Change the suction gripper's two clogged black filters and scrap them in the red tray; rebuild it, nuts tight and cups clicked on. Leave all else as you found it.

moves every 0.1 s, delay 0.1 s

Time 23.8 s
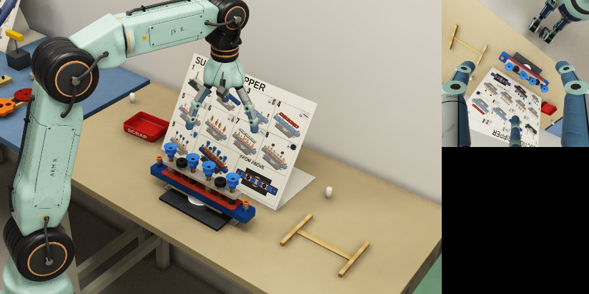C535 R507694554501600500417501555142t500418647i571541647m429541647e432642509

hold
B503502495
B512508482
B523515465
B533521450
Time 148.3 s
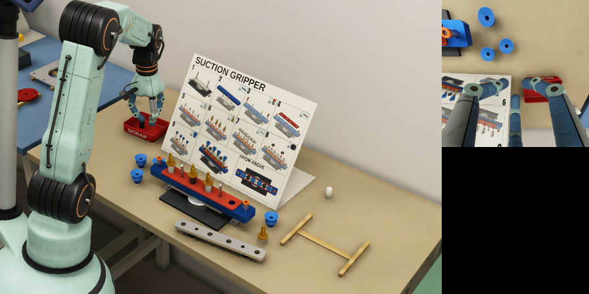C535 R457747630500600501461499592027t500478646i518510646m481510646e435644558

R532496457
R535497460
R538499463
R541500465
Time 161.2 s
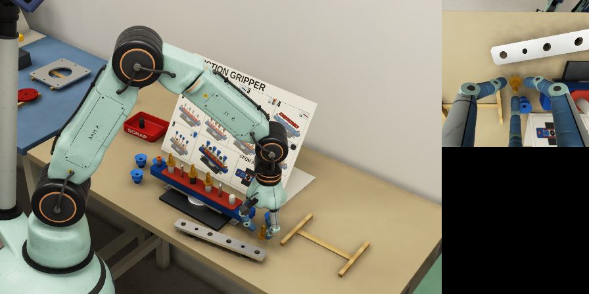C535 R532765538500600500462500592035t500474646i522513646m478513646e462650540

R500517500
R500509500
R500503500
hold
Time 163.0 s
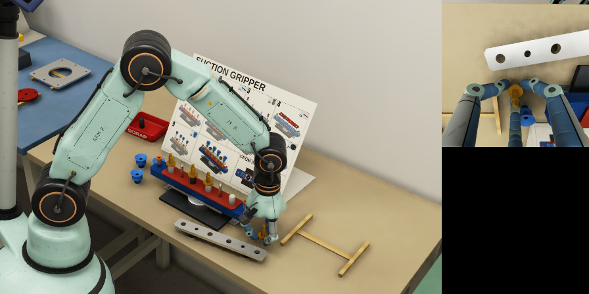C535 R532771538500600500462500592021t500481646i515509646m484509646e466652541

R500484500m506496497
R498472501
R496462503
R492456508
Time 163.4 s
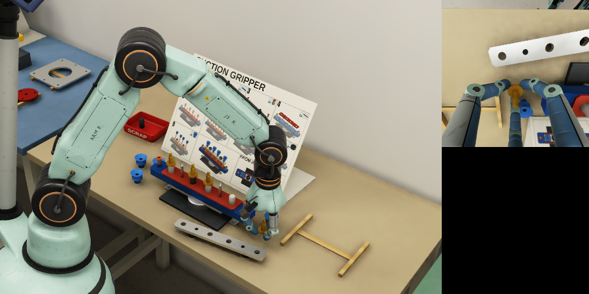C535 R532765539500600500462500592021t500482646i515509646m484509646e462650540

R487458513t500507498i491494496m507496497
R482465519t500508497i490493495m509496496
R477477525t500509496i490492494m510495495
R473489529
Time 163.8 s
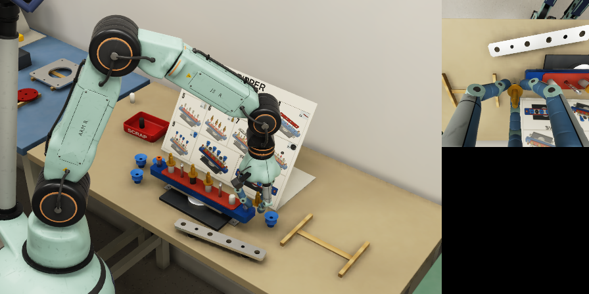C535 R526747544501600500462500592020t500482646i515509646m484509646e450644541

R471500530m509495496
R475508526
R484512518
R492510509
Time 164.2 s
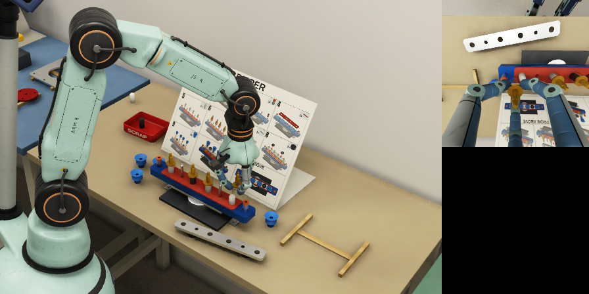C535 R515746557501600500462501592020t500482646i515509646m484509646e440641542

R497505503t500507497i491493495m507496497
Rt500506498i493494497m506497498
hold
Ri493494496
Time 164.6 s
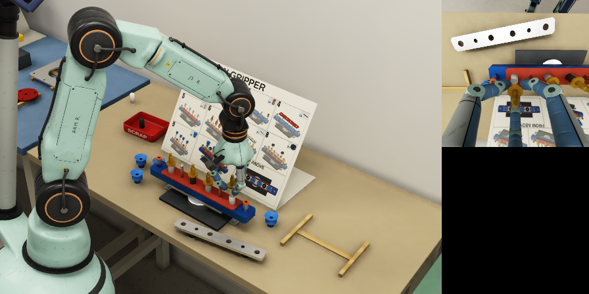C535 R513749559500600500462500592020t500482646i515509646m484509646e440641542

R501501500m506496497
R501503499
R501505499
R501506499
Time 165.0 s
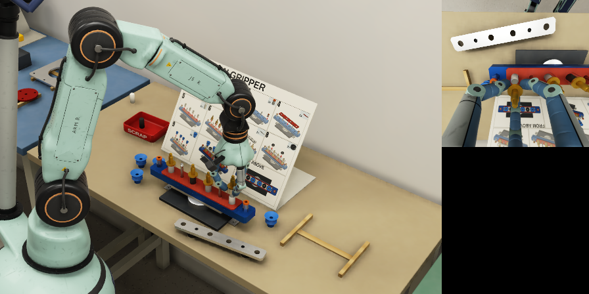C535 R513749559500600500462500592020t500482647i516509646m484509646e441641542

R500506500
R500505500
R500505500
R500506500
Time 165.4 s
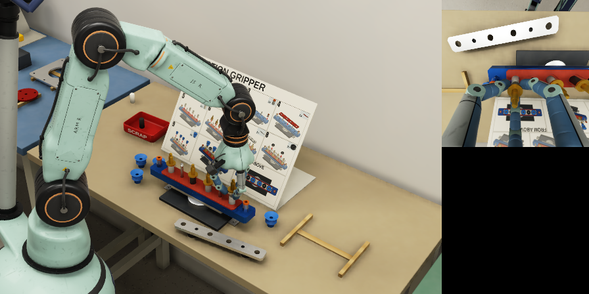C535 R513752559500600500462500592020t500481647i516509646m484509646e442642543

R500506500
R500506500
R500505500
R500505500
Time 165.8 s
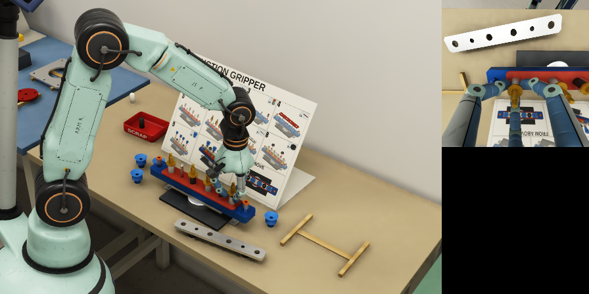C535 R513755558500600500462500592020t500481647i516509646m484509646e444642543

R500503500
R500501500
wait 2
Rt500504498i496497498m503498499
Rt500501500i499500500m501500500
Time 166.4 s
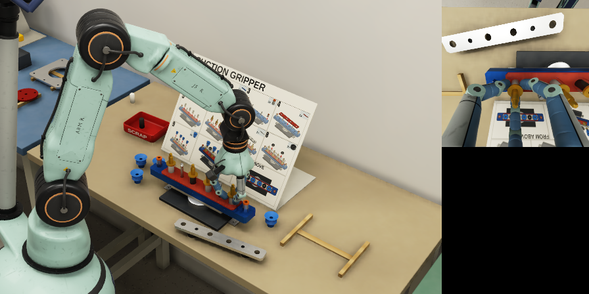C535 R513756559500600500462500592020t500482647i516509646m484509646e444643543

Rt500498500i502501500m498501500
Rt500496500i503502500m496502500
Rt500494500i505503500m495503500
hold
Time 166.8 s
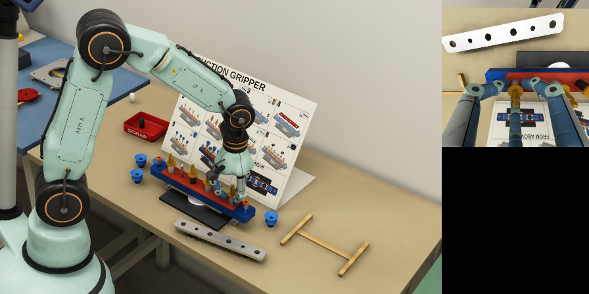C535 R513756558500600500462500592026t500479647i518510647m482511646e444643543

hold
hold
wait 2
R500490500t500499500i501500500m499500500
R499478501
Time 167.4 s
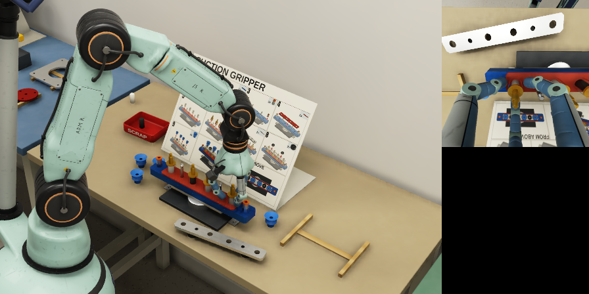C535 R513756558500600500462500592034t500475647i522513647m478513646e444643543

R495466503
R490462507
R483465513
R475474519
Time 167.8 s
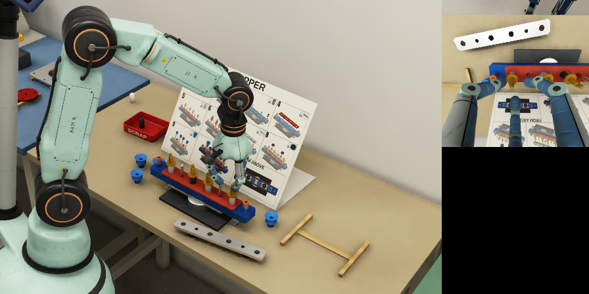C535 R511743560501600500462500592035t500474647i522513647m478513646e436640541

R469486524
R466499527
R466512527
R470524523
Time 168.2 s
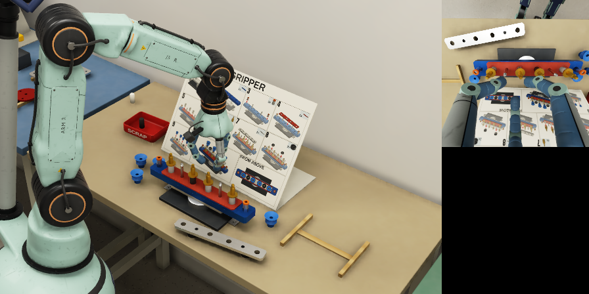C535 R497737572501600500462500592036t500474647i522513647m478513647e425638537

R478534517
R486538512
R493532506
R498523502
